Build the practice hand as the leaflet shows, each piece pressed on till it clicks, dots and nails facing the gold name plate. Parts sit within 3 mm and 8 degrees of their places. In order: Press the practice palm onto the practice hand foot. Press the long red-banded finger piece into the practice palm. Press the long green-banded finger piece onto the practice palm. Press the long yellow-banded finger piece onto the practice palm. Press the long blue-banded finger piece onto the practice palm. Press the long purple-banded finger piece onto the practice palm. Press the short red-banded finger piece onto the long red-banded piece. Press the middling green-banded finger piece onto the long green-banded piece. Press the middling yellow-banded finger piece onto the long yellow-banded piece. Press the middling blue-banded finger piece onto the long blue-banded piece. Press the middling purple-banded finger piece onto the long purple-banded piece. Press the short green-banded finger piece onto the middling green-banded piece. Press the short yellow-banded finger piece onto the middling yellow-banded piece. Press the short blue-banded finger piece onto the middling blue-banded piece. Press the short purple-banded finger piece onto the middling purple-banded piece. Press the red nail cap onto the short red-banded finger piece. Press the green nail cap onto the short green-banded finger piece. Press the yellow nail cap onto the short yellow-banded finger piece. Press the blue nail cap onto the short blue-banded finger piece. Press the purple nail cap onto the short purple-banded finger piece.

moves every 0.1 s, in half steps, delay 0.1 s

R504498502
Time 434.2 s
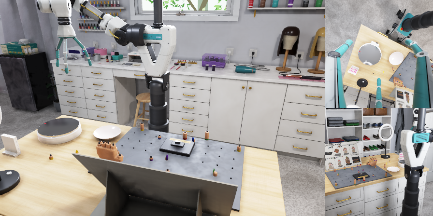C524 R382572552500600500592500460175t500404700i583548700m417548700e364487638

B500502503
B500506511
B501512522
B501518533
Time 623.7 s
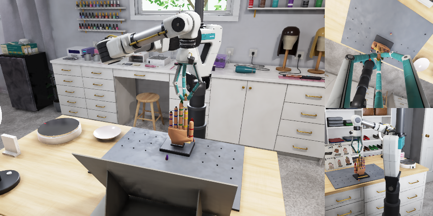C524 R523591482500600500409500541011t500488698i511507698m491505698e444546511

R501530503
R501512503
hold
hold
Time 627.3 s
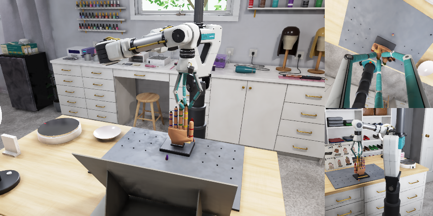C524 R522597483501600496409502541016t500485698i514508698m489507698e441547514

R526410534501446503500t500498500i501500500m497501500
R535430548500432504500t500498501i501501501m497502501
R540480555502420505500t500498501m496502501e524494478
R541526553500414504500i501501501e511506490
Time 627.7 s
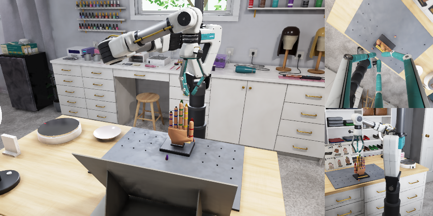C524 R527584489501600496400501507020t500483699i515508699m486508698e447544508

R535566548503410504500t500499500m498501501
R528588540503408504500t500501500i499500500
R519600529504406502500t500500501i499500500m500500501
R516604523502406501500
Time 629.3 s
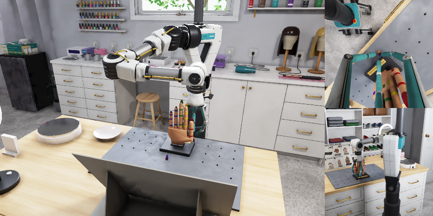C524 R534639498499600500489500401022t500482700i515508699m485509700e447561511

hold
hold
hold
R501512503500504500500
R501526503500508500500
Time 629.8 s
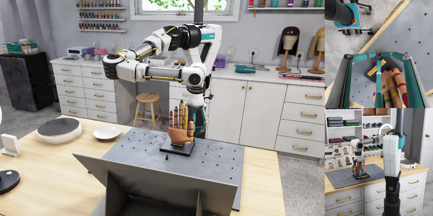C524 R534639498500600500489500401022t500482700i515508699m485509700e447561511

R500540504
R500542504t500503500i498499500m503498500
R500536504t500505500i496498500m505497500
R501524503t500505500i496498500e494500504
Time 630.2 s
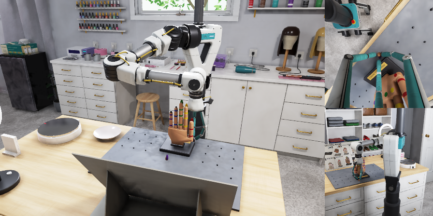C524 R534646498500600500486500401016t500485700i513507699m488507700e448564511

R501512503t500503499i495497499m505497498e492494503
Rt500507497i490494496m510494496
Rt500501500i499499500m501500500
Rt500502500i497498499m503499499
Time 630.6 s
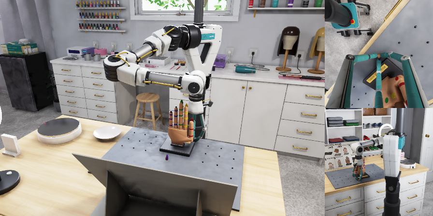C524 R534648498500600500486500401010t500488699i510506699m491505699e448563511

R501496503t500506498i492495497m509495497
R501490503t500509497i489494496m511494496
R503478504t500508497
R503462504i489494496
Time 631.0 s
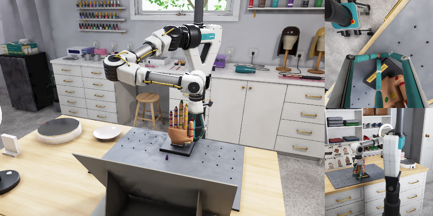C524 R534647498500600500486500401008t500489699i510506699m491505699e448563511

R503448504
R501440503i489493496
R501454503
hold
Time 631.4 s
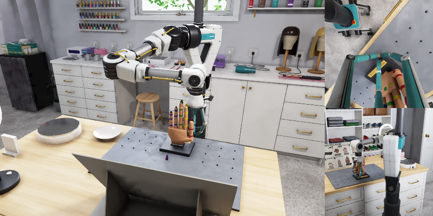C524 R534639498500600500486500401008t500489698i509506699m491505699e447561511

R501490503
hold
hold
R501470503500508500500
R501442503500520500500
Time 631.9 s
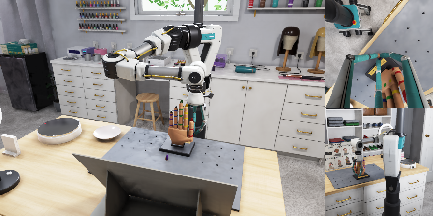C524 R534638498500600500486500401008t500489698i509506699m491505699e447560511

R500414500500544500500
R499404502500568500500
R497404501500586500500
R496408500500594500500
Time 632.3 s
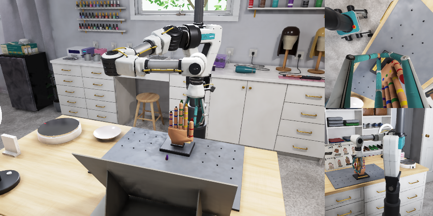C524 R534625498500600500461500408008t500489698i509506699m491505699e447556510

R496412500500598500500
R494414499499598502500
R494416499499600502500
R492416498500598500500e493470501
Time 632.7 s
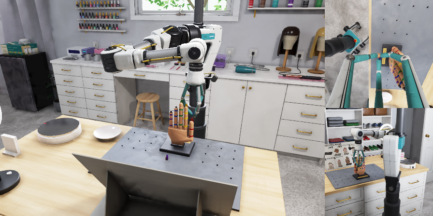C524 R533612498500600500423500436008t500489698i509506699m491505699e447553510

R489418495500600500500
R486418493500600500500t500506498m511495496
R483418494502600501500
R479418492502600501500
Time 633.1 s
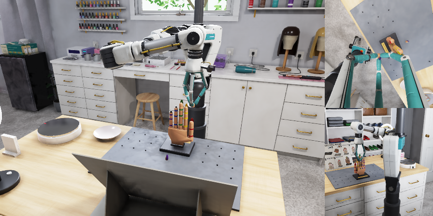C524 R531599497501600500401500487008t500489698i509506699m491505699e447549509

R476420491502598501500
R471424486499598502500
R465430481499598502500
R456440477499600502500
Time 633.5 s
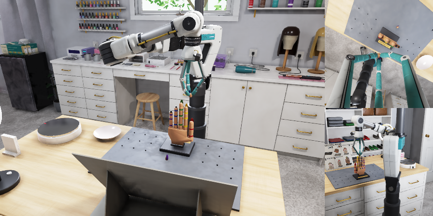C524 R526585494500600500412500548008t500489699i510505699m492505699e446545510

R446462474500600500500
R440488472500598500500
R442528472500592500500
R449562476499582502500
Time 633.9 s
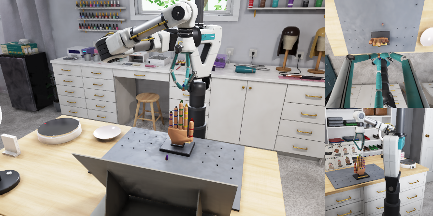C524 R518580489501600500451500587008t500489698i510505699m492505699e440543515

R466578484499558502500
R481572493499534502500
R494550499
R501528503
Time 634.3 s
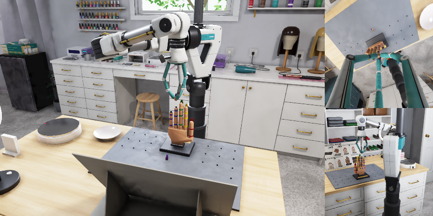C524 R512591486500600500481500598008t500489698i510505699m492505699e435543521

hold
R503502504
hold
hold
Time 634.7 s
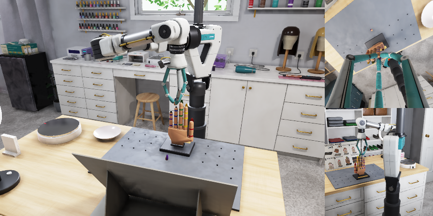C524 R512594486500600500482500598008t500489698i510505699m492505699e434544522

R505500503499502502500
R507502503501506503500
R509504504500508504500e505494494
R509506504500508504500e504496495
R507508503498506504500
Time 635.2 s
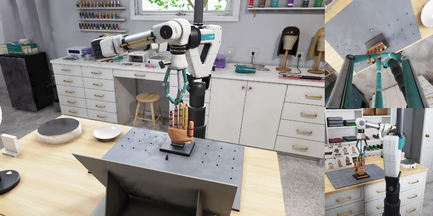C524 R512595486498600500485499599008t500489698i510505699m492505699e436543520

R505510504
R503508504
R503508504
hold
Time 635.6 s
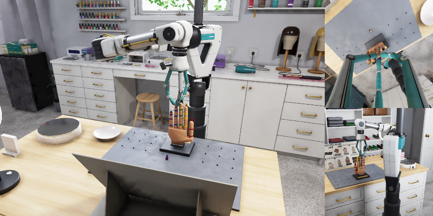C524 R513596486497600500487500599008t500489699i510505699m492505699e436544520

hold
hold
R501502503t500511497i482490492m516493493
R501504503t500517493i475485487m523488488
R501512503t500518493i474485487m524488488
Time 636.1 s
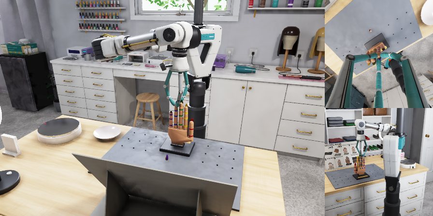C524 R513597486497600499487500599008t500489699i510505699m492505699e436544520

R503520504
R503522504t500516494
R501518503502500501500m523488489
Rt500518493i475486489m522487489
